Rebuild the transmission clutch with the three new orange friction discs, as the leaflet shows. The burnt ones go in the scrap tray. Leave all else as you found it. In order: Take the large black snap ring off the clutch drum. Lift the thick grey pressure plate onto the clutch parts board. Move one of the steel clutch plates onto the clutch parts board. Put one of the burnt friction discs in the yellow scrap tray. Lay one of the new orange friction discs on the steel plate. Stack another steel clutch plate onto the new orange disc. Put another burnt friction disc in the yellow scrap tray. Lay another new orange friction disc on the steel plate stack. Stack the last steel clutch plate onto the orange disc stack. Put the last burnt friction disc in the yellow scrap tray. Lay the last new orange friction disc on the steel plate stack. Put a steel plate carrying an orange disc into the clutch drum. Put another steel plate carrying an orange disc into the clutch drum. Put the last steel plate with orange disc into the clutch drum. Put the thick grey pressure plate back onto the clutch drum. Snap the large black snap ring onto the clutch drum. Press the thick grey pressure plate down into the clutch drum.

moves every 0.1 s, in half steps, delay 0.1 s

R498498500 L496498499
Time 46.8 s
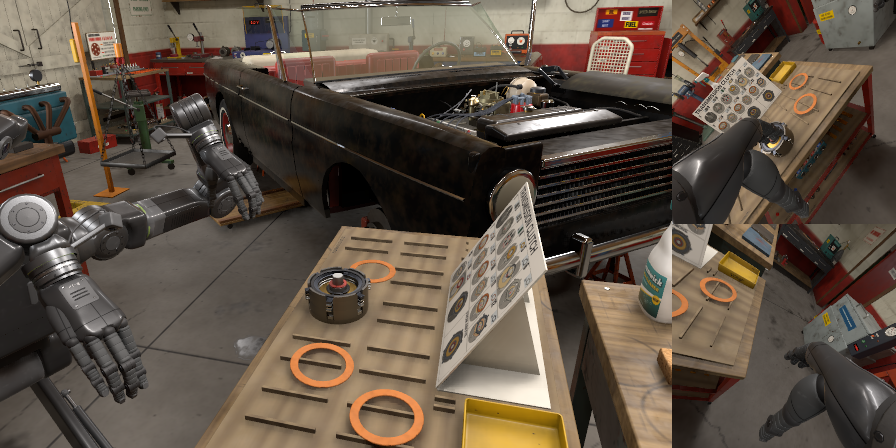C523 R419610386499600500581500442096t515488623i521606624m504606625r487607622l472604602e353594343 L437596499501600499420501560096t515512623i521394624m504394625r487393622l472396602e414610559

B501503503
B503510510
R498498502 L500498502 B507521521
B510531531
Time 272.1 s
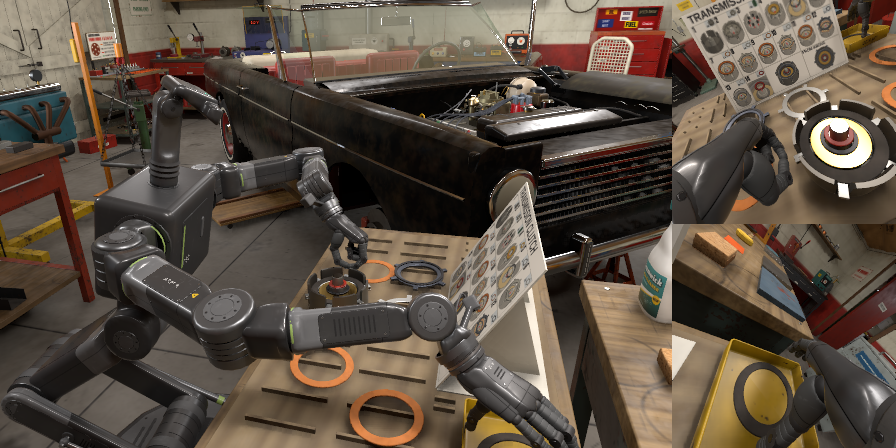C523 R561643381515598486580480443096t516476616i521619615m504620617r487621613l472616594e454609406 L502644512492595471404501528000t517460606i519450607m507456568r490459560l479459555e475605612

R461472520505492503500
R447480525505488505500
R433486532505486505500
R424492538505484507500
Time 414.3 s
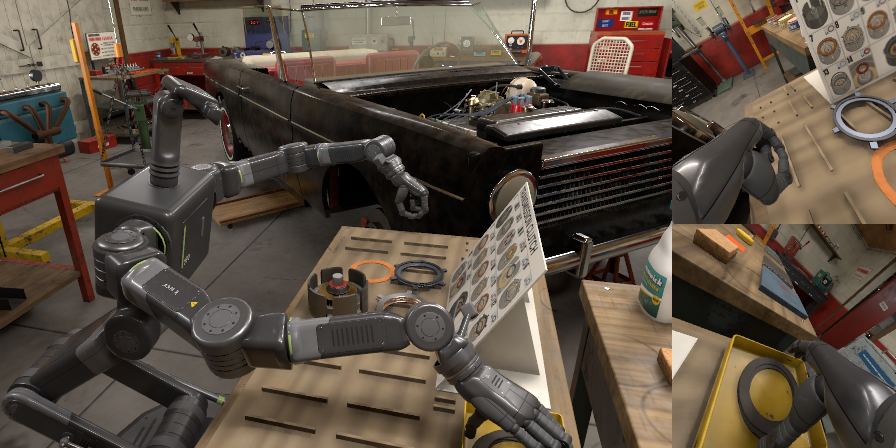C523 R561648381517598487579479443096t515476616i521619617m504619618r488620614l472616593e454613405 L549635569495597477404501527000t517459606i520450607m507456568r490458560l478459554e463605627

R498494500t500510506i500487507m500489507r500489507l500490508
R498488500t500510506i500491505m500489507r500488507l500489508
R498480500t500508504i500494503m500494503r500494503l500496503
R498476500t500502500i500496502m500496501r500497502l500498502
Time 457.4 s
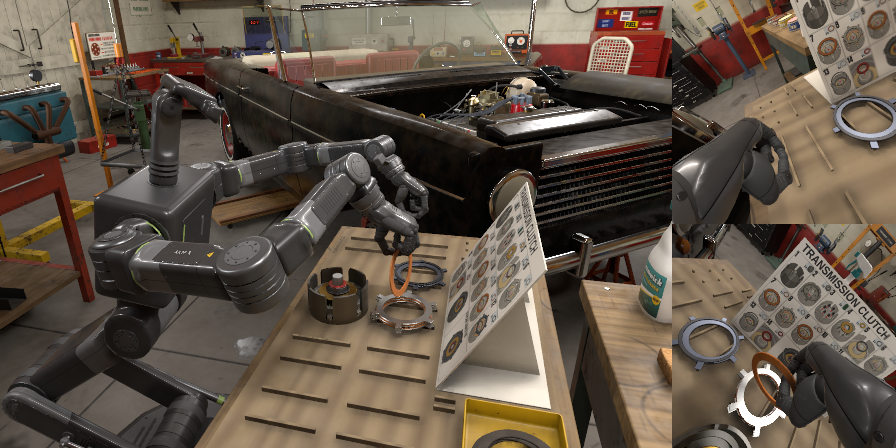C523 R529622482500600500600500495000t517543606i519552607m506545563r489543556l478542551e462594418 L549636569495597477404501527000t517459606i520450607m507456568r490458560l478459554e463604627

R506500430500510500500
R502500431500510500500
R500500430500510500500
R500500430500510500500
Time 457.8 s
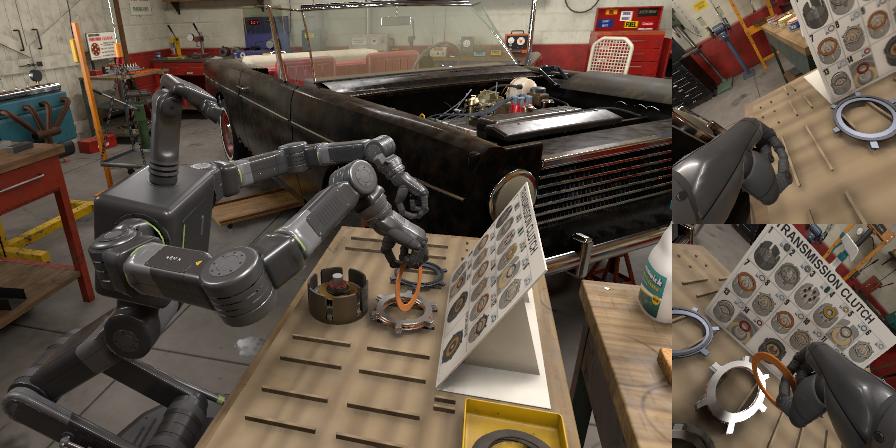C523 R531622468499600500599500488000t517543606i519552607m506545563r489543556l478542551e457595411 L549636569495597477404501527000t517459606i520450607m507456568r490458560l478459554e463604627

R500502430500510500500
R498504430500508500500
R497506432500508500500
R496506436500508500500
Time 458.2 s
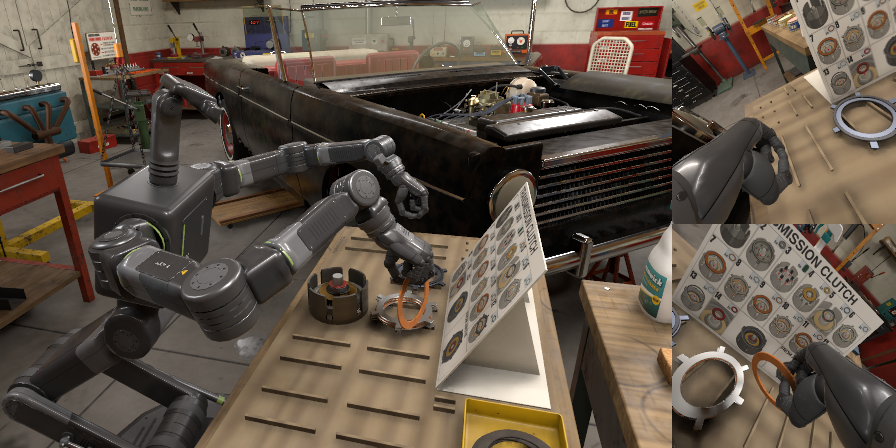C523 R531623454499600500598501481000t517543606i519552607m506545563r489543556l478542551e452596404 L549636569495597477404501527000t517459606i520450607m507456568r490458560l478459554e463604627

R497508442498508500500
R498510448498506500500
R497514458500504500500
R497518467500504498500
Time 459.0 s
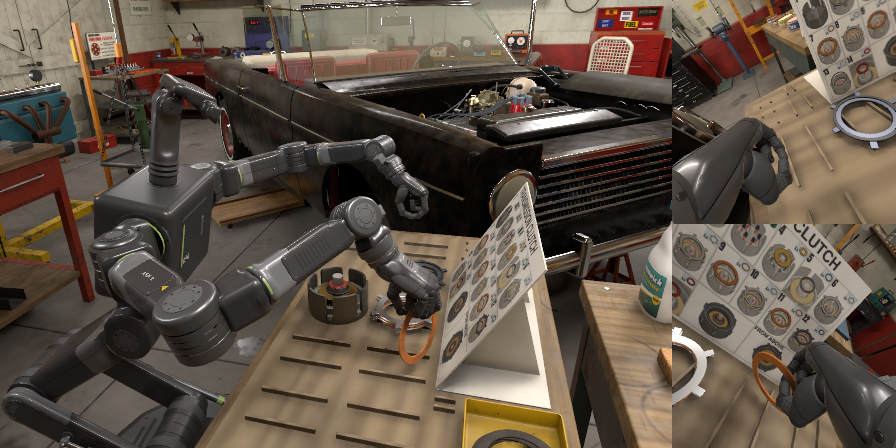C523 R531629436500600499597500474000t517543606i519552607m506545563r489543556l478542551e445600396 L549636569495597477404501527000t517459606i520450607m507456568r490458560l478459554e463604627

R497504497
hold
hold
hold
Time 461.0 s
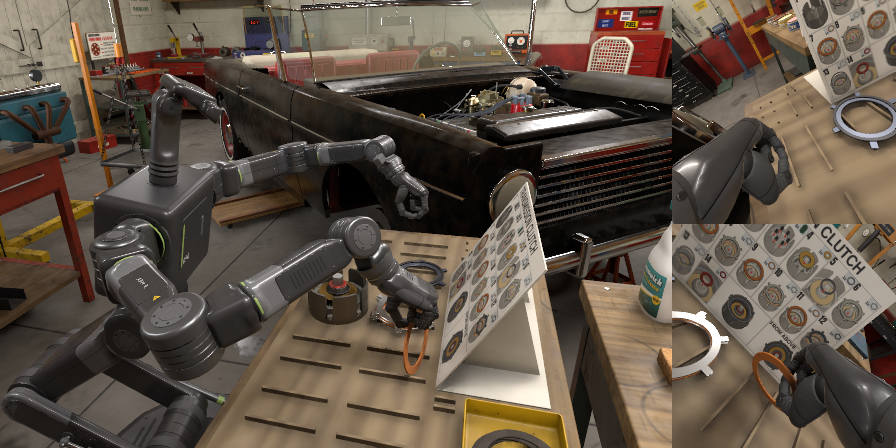C523 R530634436500600500600500498000t517543606i519552607m506545563r489543556l478542551e441603393 L549635569495597477404501527000t517459606i520450607m507456568r490458560l478459554e463604627

R480506506
R476508505500506500500
R474508506500508500500
R504496499500498500500
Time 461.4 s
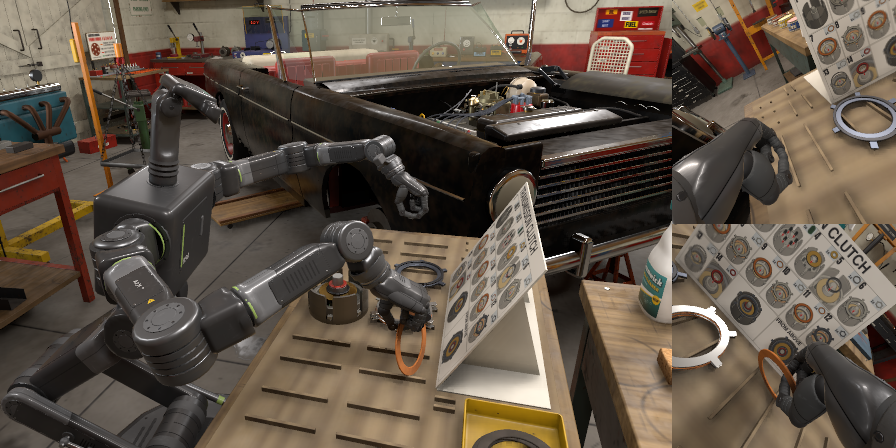C523 R526636437500600499600500499000t517543606i519552607m506545562r489543556l478542551e439604392 L549636569495597477404501527000t517459606i520450607m507456568r490458560l478459554e463604627

R513490497
hold
hold
hold
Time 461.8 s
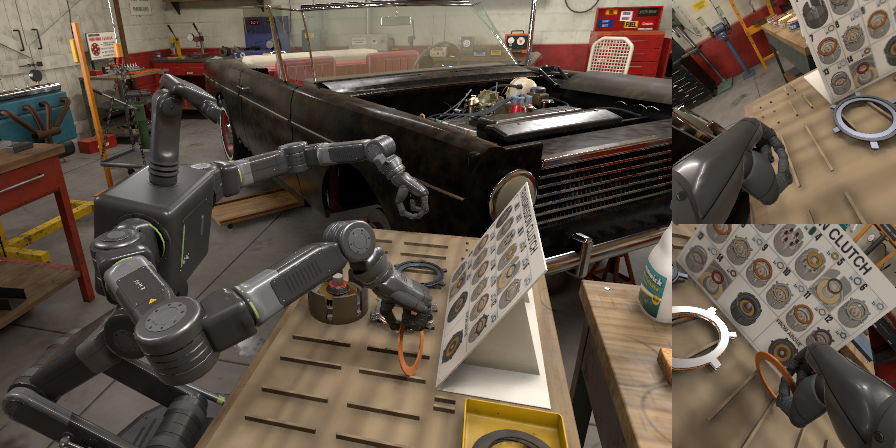C523 R527635437500600500600500501000t517543606i519552607m506545562r489543556l478542551e439604392 L549636569495597477404501527000t517459606i520450607m507456568r490458560l478459554e463604627

hold
hold
hold
R496498501
R491500502500502500500
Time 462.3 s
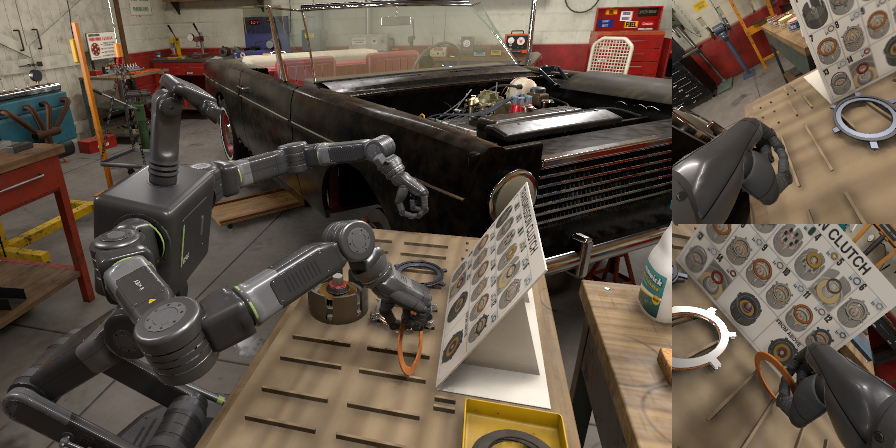C523 R527635437500600500600500501000t517543606i519552607m506545562r489543556l478542551e439604392 L549635569495597477404501527000t517459606i520450607m507456568r490458560l478459554e463604627

R486502507500504500500
R481506510500506500500
R477508511500508500500
R475508511500508500500
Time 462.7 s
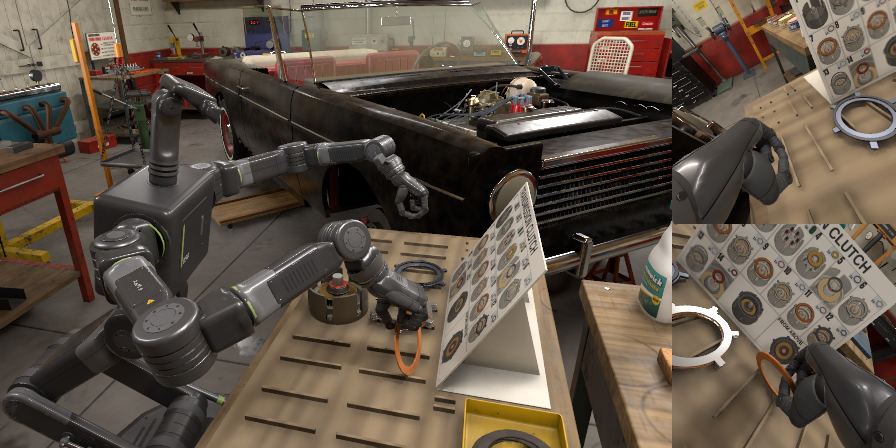C523 R525636438500600500600500498000t517543606i519552607m506545562r489543556l478542551e438604391 L549635569495597477404501527000t517459606i520450607m507456568r490458560l478459554e463604627

R473508510500510500500
R473510510500512500500
R473512510500512500500
R473514510500512500500
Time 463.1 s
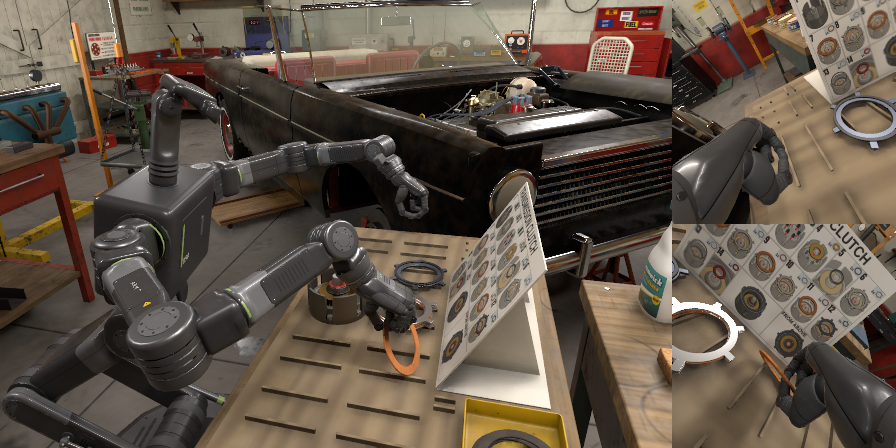C523 R521638440500600500600500492000t517543606i519552607m506545562r489543556l478542551e437605390 L549635569495597477404501527000t517459606i520450607m507456568r490458560l478459554e463604627

R473518510500512500500
R473522510500510500500
R475522509500510500500
R480522508500510500500
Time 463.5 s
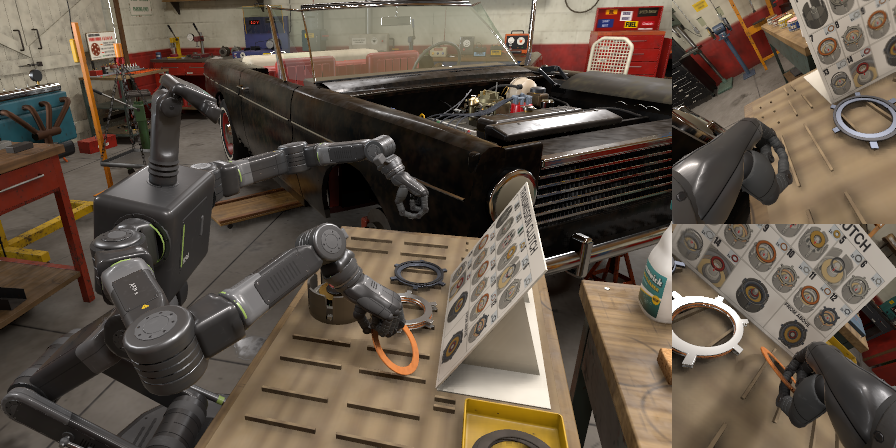C523 R515642442500600500599500483000t517543606i519552607m506545562r489543556l478542551e435606390 L549635569495597477404501527000t517459606i520450607m507456568r490458560l478459554e463604627

R482524508500508502500
R484524509500506502500
R486526507500506500500
R487524505
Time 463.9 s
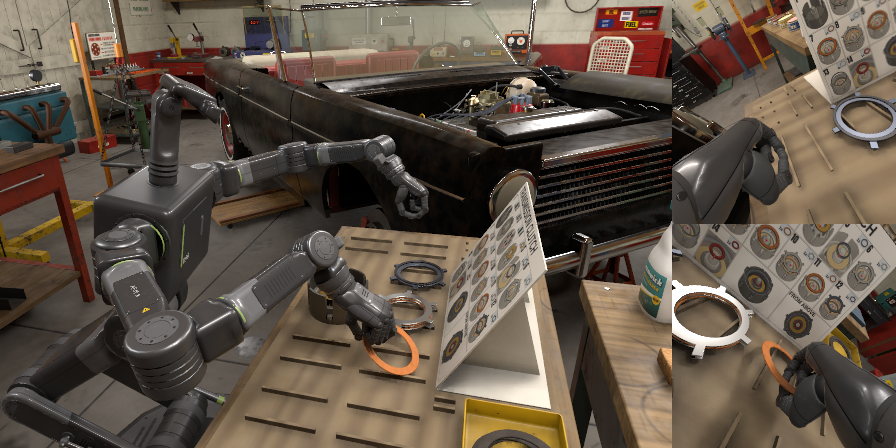C523 R512648444499600499597501477000t517543606i519552607m506545562r489543556l478542551e435608390 L549635569495597477404501527000t517459606i520450607m507456568r490458560l478459554e463604627

R489524504500504500500
R491522504
R493520505
R493518503
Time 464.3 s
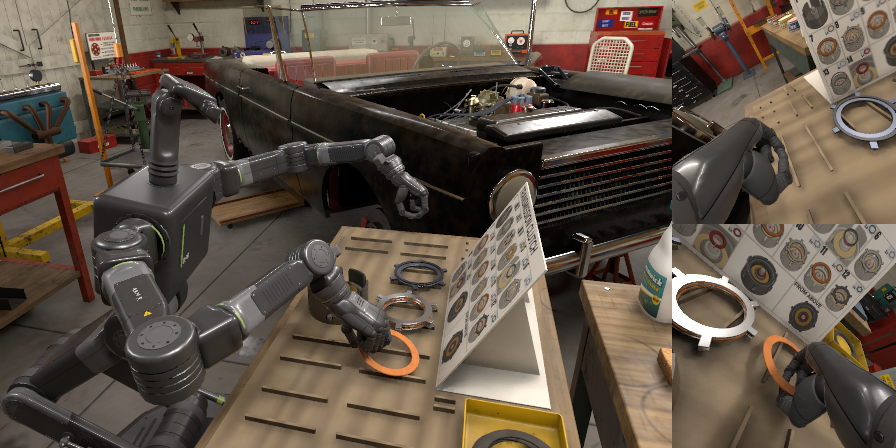C523 R510653445500600499597500475000t517543606i519552607m506545562r489543556l478542551e435610389 L549635569495597477404501527000t517459606i520450607m507456568r490458560l478459554e463604627

R494514501
R496510501
R496506501
R498504500
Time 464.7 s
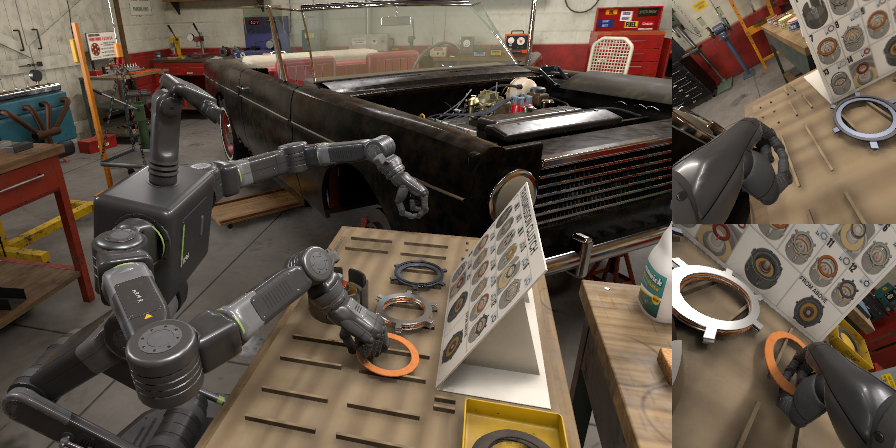C523 R509657445500600499597500475000t517543606i519552607m506545562r489543556l478542551e435612389 L549635569495597477404501527000t517459606i520450607m507456568r490458560l478459554e463604627

R498502500
hold
hold
hold
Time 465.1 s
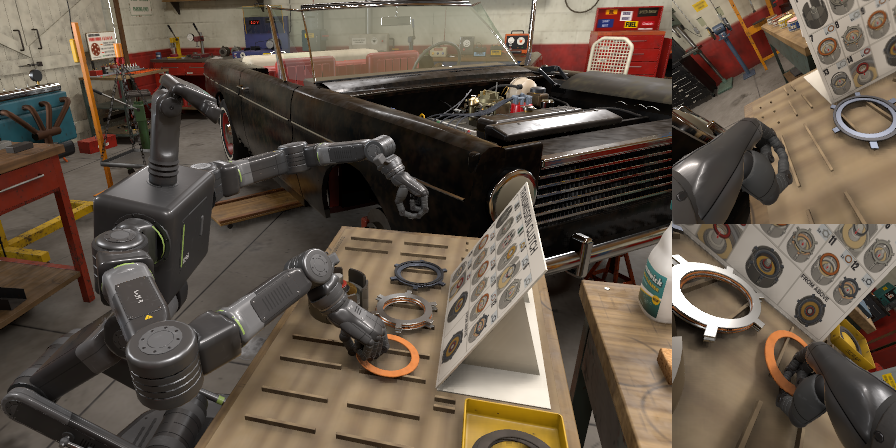C523 R509657445500600499597500475000t517543606i519552607m506545562r489543556l478542551e434612389 L549635569495597477404501527000t517459606i520450607m507456568r490458560l478459554e463604627

Rt501505497i501496497m500500501l500500501
R500496498t499494501i499508500m500500504r500500502l501498502
R502496498t498481502i497519501m500499508r501498507l501498505
R504496499t498475502i497522501m500499509r501498505l501498507
R504498499t499481500i498517500r500499503l500499506
Rm500500504r500500502
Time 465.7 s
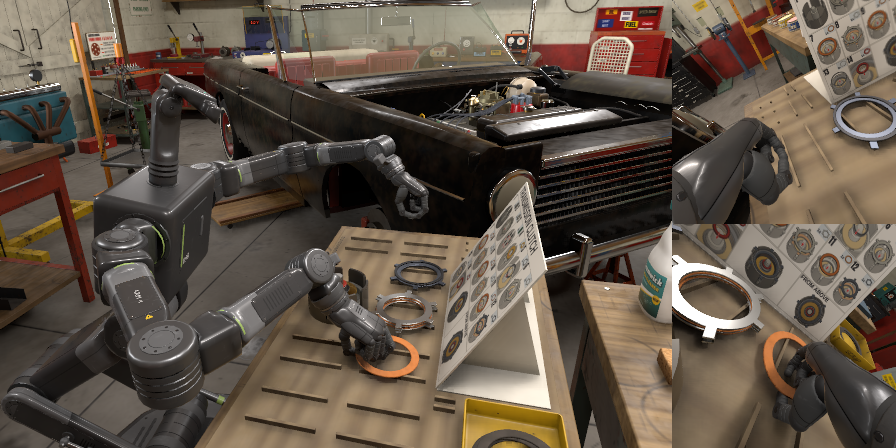C523 R510657445500600499597500475015t516526608i517569608m506544570r490541561l479539556e435612389 L549635569495597477404501527000t517459606i520450607m507456568r490458560l478459554e463604627

R502498498t500496499
Rt500499499r500500502
Rr500500502
Rr500500502
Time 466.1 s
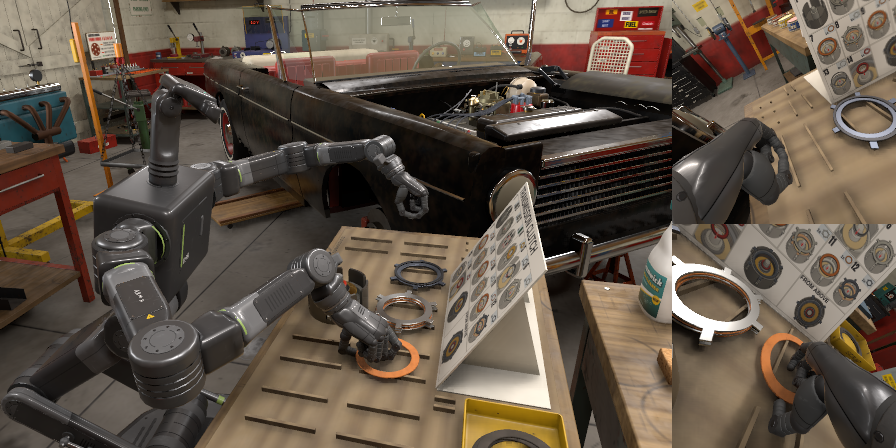C523 R510657445500600499597500475029t516517607i516577608m506544574r490541563l478539559e435612390 L549635569495597477404501527000t517459606i520450607m507456568r490458560l478459554e463604627

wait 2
R498496500
R496496499
R494494501
R492492500
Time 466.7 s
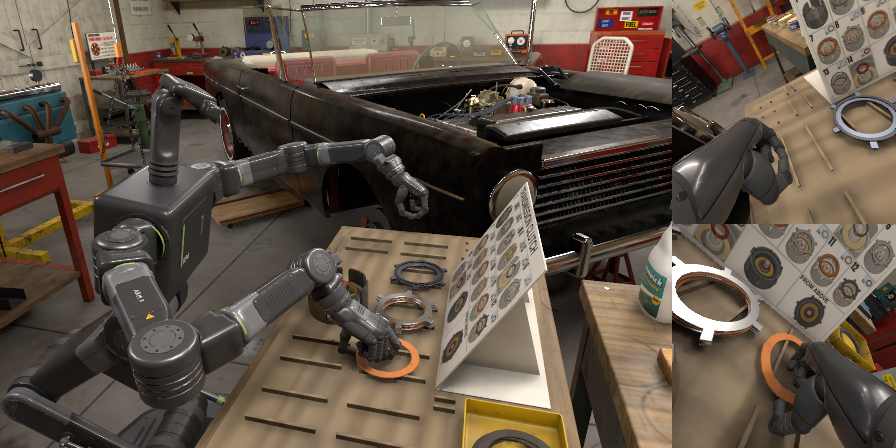C523 R510657445500600499597500475029t516517607i516577608m506544574r490541565l479539559e435612390 L549636569495597477404501527000t517459606i520450607m507456568r490458560l478459554e463604627

R493488503
R496484501
R500480502
R504478499
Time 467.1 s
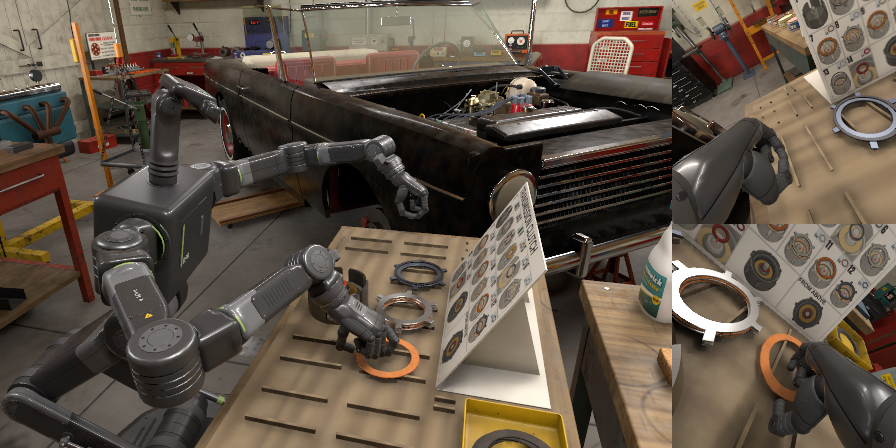C523 R509655445500600499597500475029t516517607i516577608m506544574r490541565l479539559e435612389 L549635569495597477404501527000t517459606i520450607m507456568r490458560l478459554e463604627

R511478496
R518480492
R524480493
R528480492498500500500
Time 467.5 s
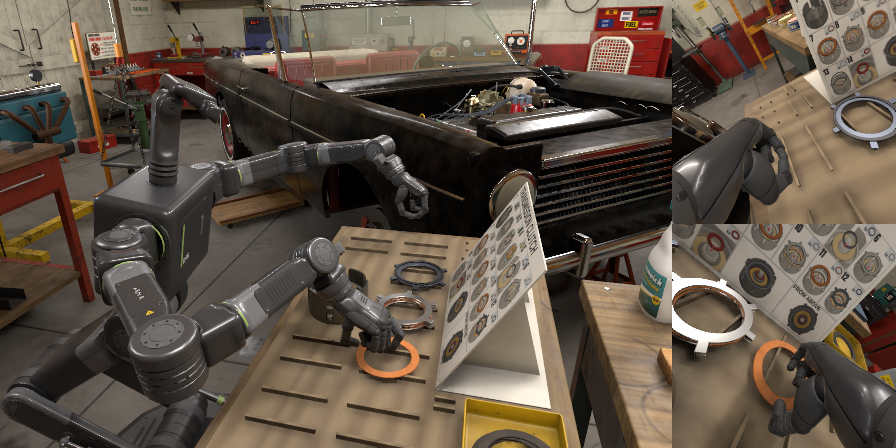C523 R512651444499600499597500475029t516517607i516577608m506544574r490541565l479539559e436610390 L549635569495597477404501527000t517459606i520450607m507456568r490458560l478459554e463604627

R528480494
R527480492
R520484494498500498500
R513488497
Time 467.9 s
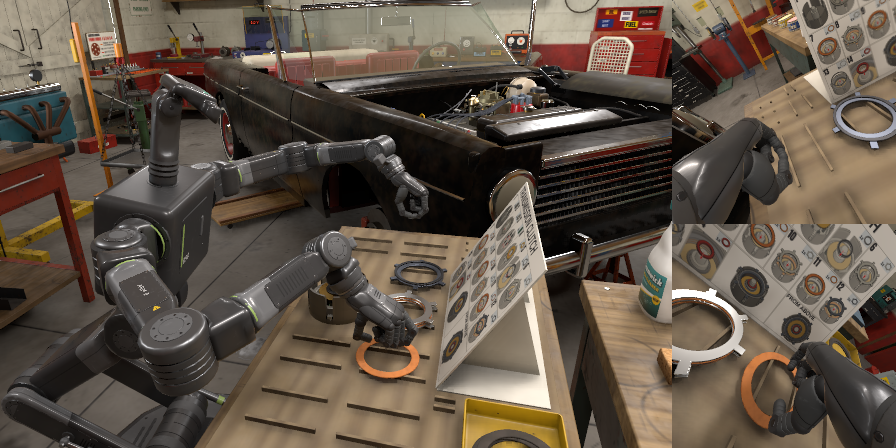C523 R518647443499600498597500475029t516517607i516577608m506544574r490541565l479539559e439609392 L549636569495597477404501527000t517459606i520450607m507456568r490458560l478459554e463604627

hold
hold
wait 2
Rt501496505i499507503m500501505r500499502
Rt502483512i500524506m498512524r499499512l501498505
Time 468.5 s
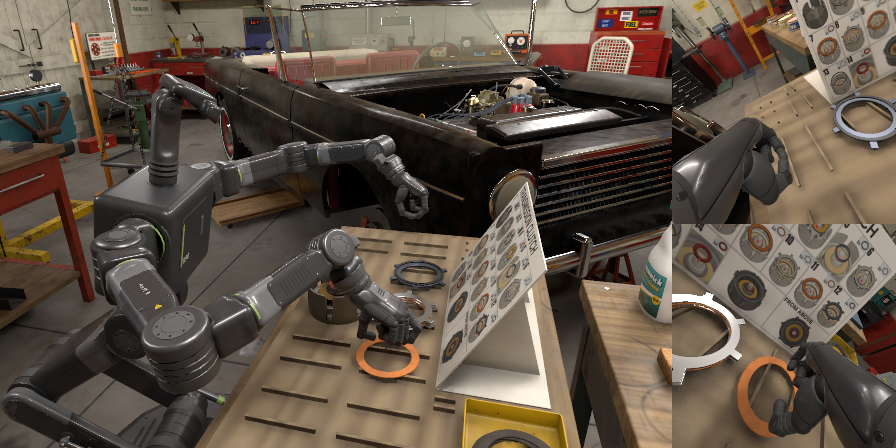C523 R520647443500600498597499475029t516517607i516577608m506544574r490541565l479539559e440608393 L549635569495597477404501527000t517459606i520450607m507456568r490458560l478459554e463604627

Rt501467511i503540503m497546540r497523541l499507530
Rt499457498i505539497m498576528r496566545l494541545
Rt496465488i505524494m500572506r498588521l488579523
Rt498481488i503512495r500565496l492576492
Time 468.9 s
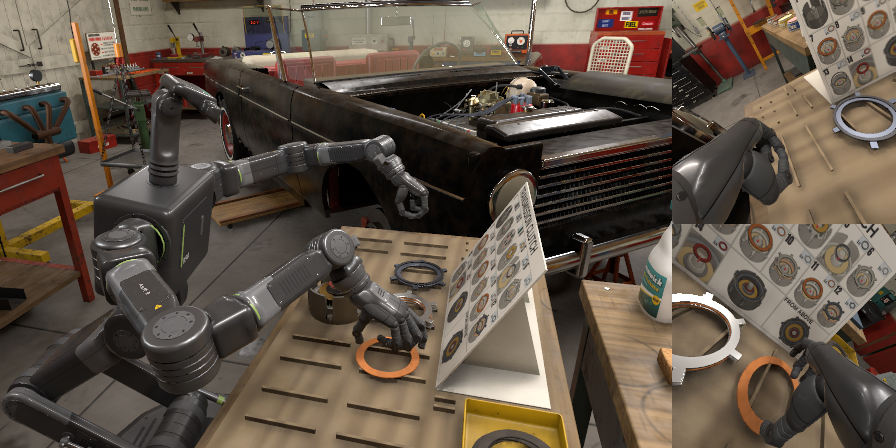C523 R520647443500600498597499475096t517483619i518618612m503588616r487564609l477548593e440608393 L549635569495597477404501527000t517459606i520450607m507456568r490458560l478459554e463604627

Rl496541482
Rt501498497r501508495l501512489
R498498500t500502501i500498502m500498502r500498502l503499501
R498500500t500508507i500492507m500492508r500491508
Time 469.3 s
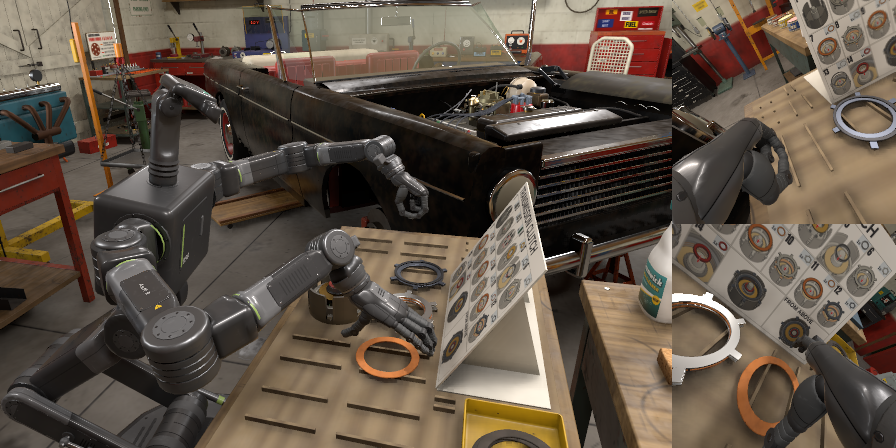C523 R520647443500600498597499475096t515464607i521629607m504630608r487629605l469622588e440608393 L549635569495597477404501527000t517459606i520450607m507456568r490458560l478459554e463604627

R498504500i500498502m500499501r500495504l501499502
R500508500t500502501i500499500m500500499r500496503l501498502
R500510500t500500501i500495503m500495503r500497502l501497503
R500510502t500501501i500495504m500495504r500497503l500497503
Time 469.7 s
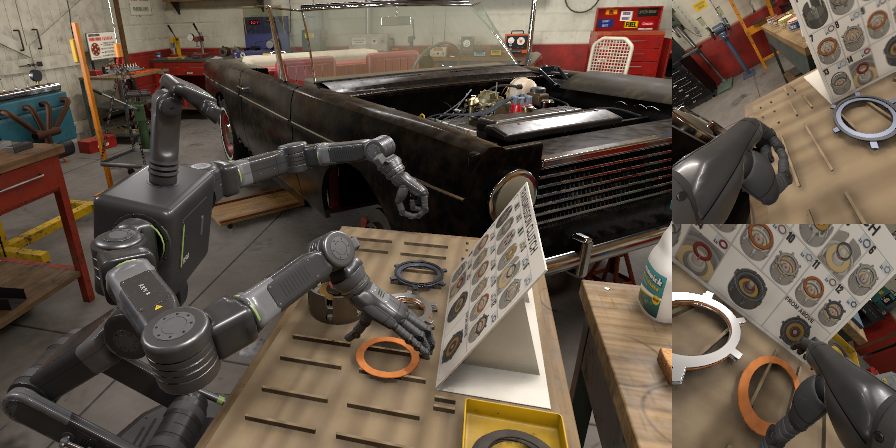C523 R520648443500600498597499475096t515471613i521625611m504627611r488623611l471619590e440609393 L549635569495597477404501527000t517459606i520450607m507456568r490458560l478459554e463604627

R500512502m500496504
R498512502t500503501i500498502m500497502
R498512500t500503502m500498502l500501499
R496512499t500501501i500498502m500499501
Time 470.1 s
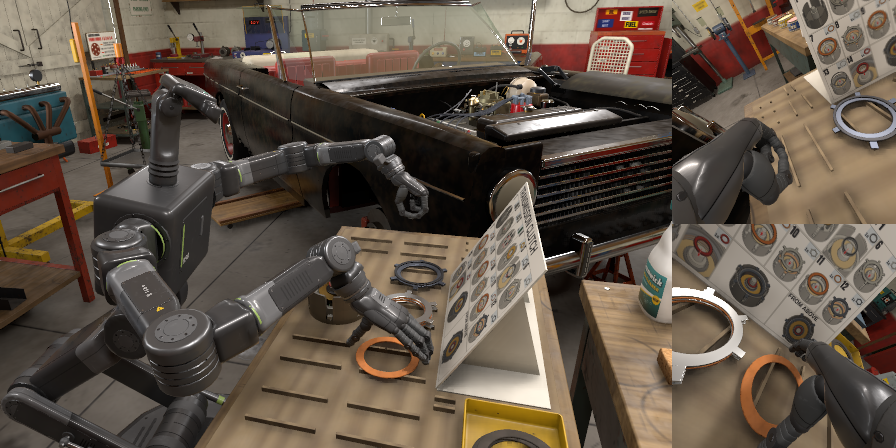C523 R520650443500600498597499475096t515472614i521620615m504621616r488620614l471616594e440610393 L549636569495597477404501527000t517459606i520450607m507456568r490458560l478459554e463604627

R496510499t500501501i500499501
R496508499
R498504498
hold
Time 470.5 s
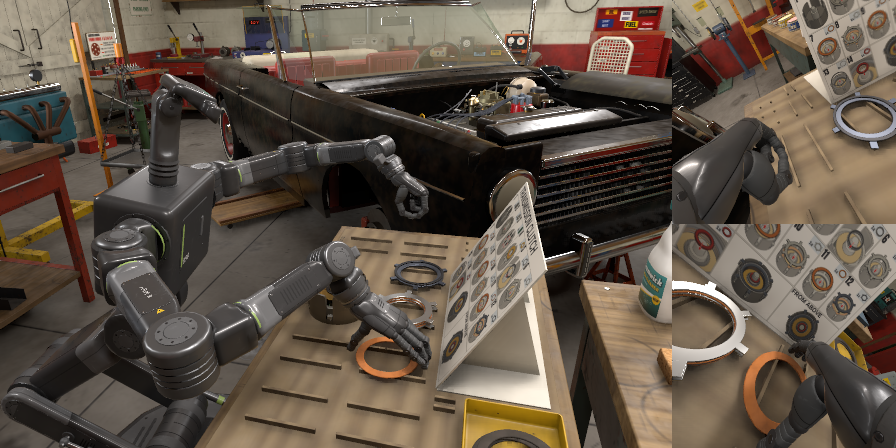C523 R520653443500600498597499475096t515474615i521619617m504620617r488620614l472615594e440611393 L549636569495597477404501527000t517459606i520450607m507456568r490458560l478459554e463604627

R498500500
hold
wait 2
Rt500504502i500493504m500494504r500493504l500495504
Rt500511506m500489507r500489507
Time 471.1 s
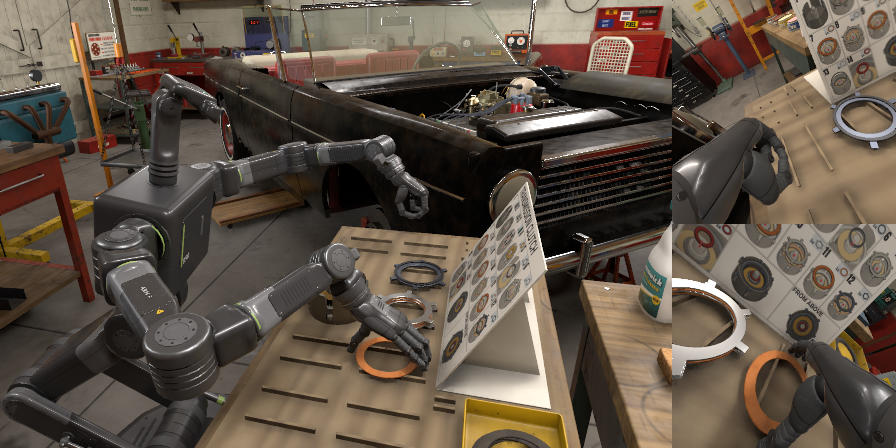C523 R520654443500600498597499475096t515475616i521618617m504620617r488620614l472615594e439611393 L549635569495597477404501527000t517459606i520450607m507456568r490458560l478459554e463604627

Rt500510506i500494504m500492505r500494503l500495504
R498500500t500506504i501500500m500495503r500495503l500496502
Rt500498498i500498501m500500499r500497502l500497502
Rt500499498i500497501r500497502
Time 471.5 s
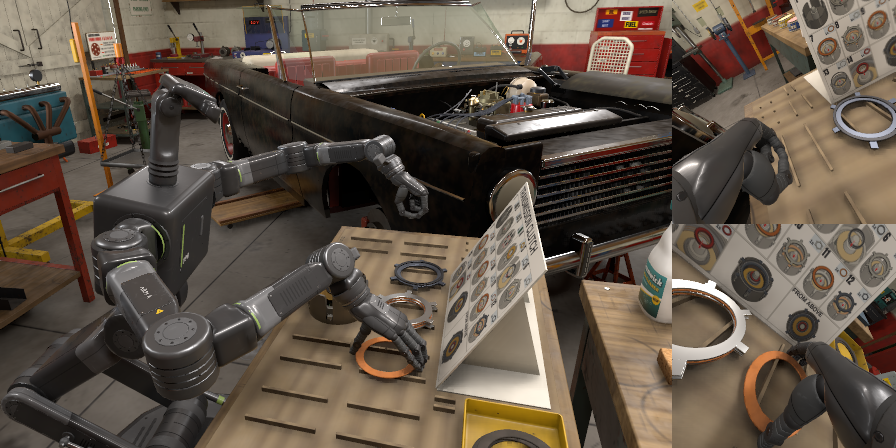C523 R520653443500600498597499475096t515480620i521614620m504613623r488610620l473606601e439611393 L549635569495597477404501527000t517459606i520450607m507456568r490458560l478459554e463604627

Rt500501499i500494503m500494502r500497501l499500500
R498500498t500508503i500492504m500492504r500493501l499497502
Rm500494503
Rr500499501
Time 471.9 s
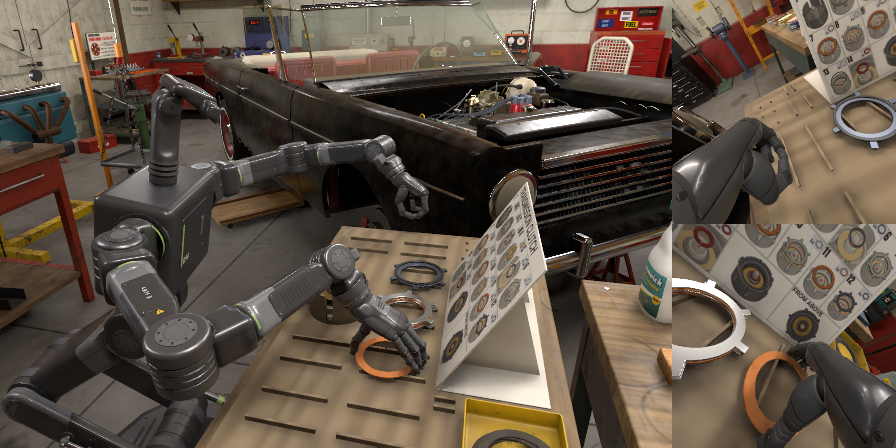C523 R520654443501600498597499475096t515479619i521612621m504610624r488606621l472602604e439611393 L549636569495597477404501527000t517459606i520450607m507456568r490458560l478459554e463604627

Rr500498501
Rr500498501
Rr500499500
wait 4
Rt498507502m500496501r501498501
hold
hold
R498500498
R498498498
R498496498
R498492498
R498490498
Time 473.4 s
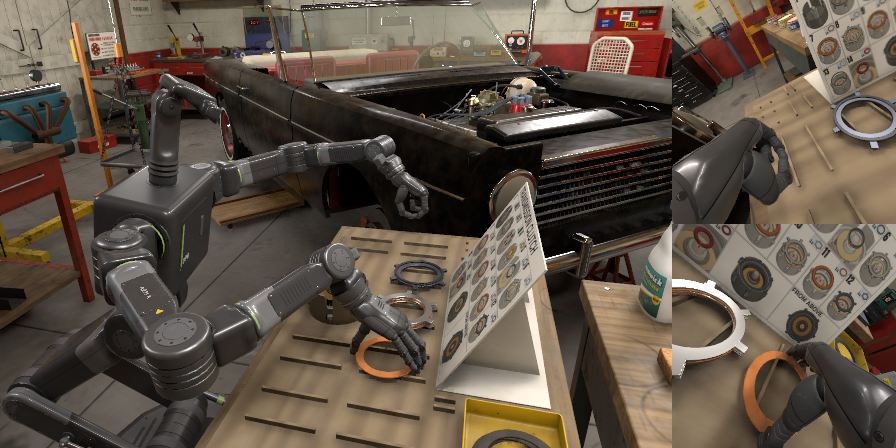C523 R520653443500600498597499475096t515480619i521613621m504611624r488607622l472601604e439611392 L549636569495597477404501527000t517459606i520450607m507456568r490458560l478459554e463604627

R498488500
R498490500
R498492500
R498494500
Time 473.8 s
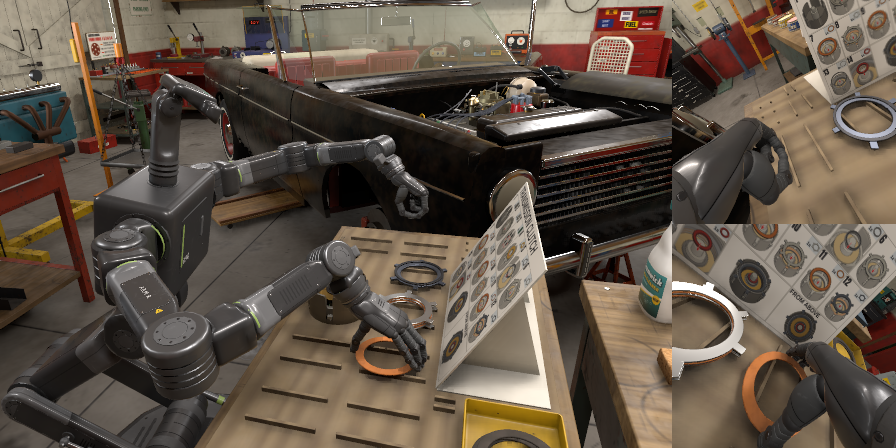C523 R520652442500600498597499475096t515481620i521612621m504611624r488607622l472601604e439611392 L549635569495597477404501527000t517459606i520450607m507456568r490458560l478459554e463604627

hold
hold
hold
R498494502
R498492502e503490503
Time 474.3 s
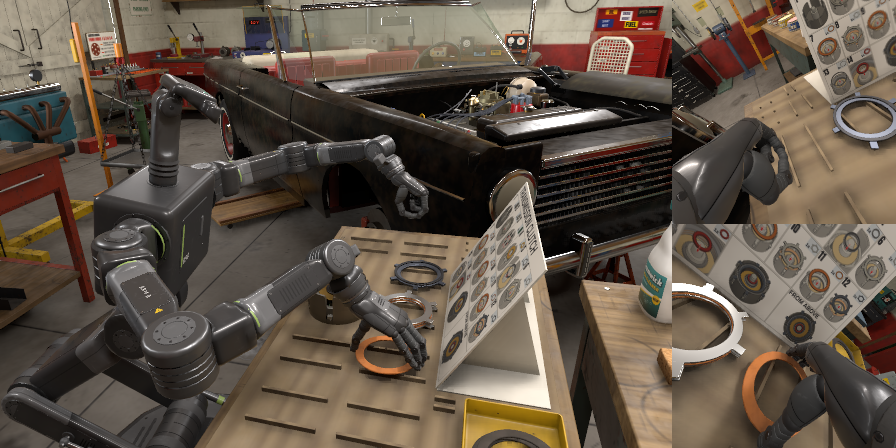C523 R520651442500600498597499475096t515481620i521612621m504611624r488607622l472601604e439610392 L549635569495597477404501527000t517459606i520450607m507456568r490458560l478459554e463604627

R498488502
R500486502
R502486502500500498500
R503484505498500498500
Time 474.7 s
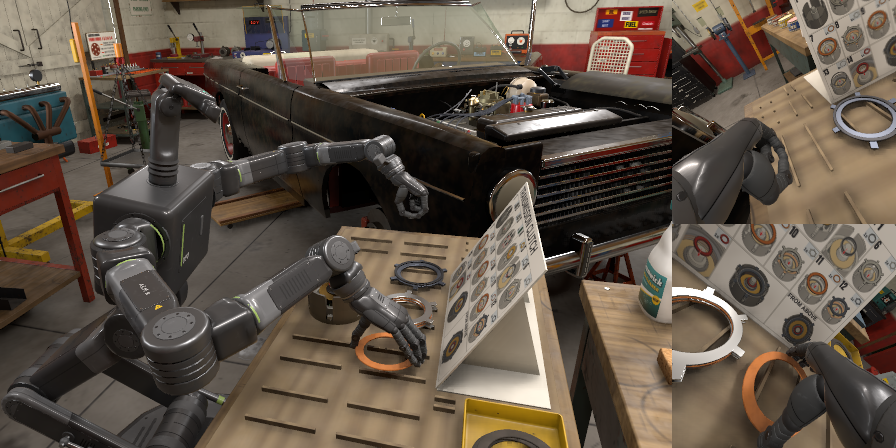C523 R520650443500600498597499475096t515481620i521612621m504611624r488607622l472601604e440609393 L549635569495597477404501527000t517459606i520450607m507456568r490458560l478459554e463604627

R504484509
R505484515500498498500
R509488525500496498500
R512490529500496500500
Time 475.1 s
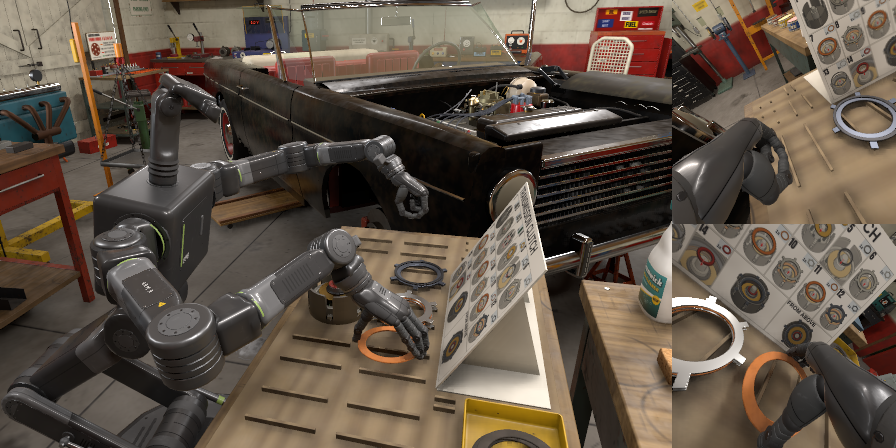C523 R521647445502600498597498475096t515481620i521612621m504611624r488607622l472601604e441608394 L549636569495597477404501527000t517459606i520450607m507456568r490458560l478459554e463604627

R513490532500496500500
R511492531500494500500
R511494533
R510494535500496500500
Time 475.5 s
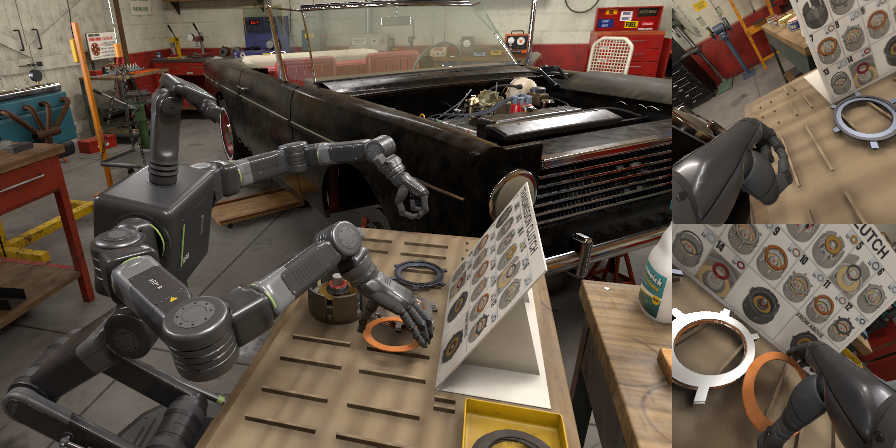C523 R524646452502600497598498479096t515481620i521612621m504611624r488607622l472601604e446607397 L549636569495597477404501527000t517459606i520450607m507456568r490458560l478459554e463604627

R512496536500496500500
R512496538500496500500
R511498540500496498500
R512496538500496498500
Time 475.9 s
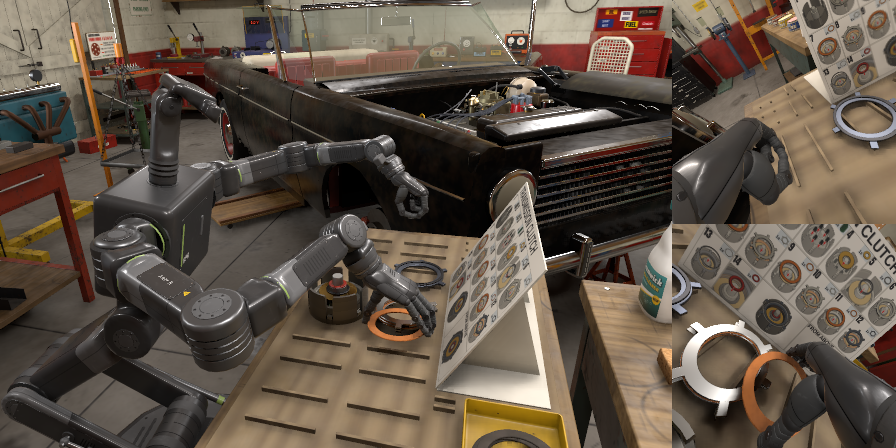C523 R527645459501600497598498482096t515481620i521612621m504611624r488607622l472601604e451607402 L549636569495597477404501527000t517459606i520450607m507456568r490458560l478459554e463604627

R512498538500496500500
R511498540500496500500
R510498539
R508498537
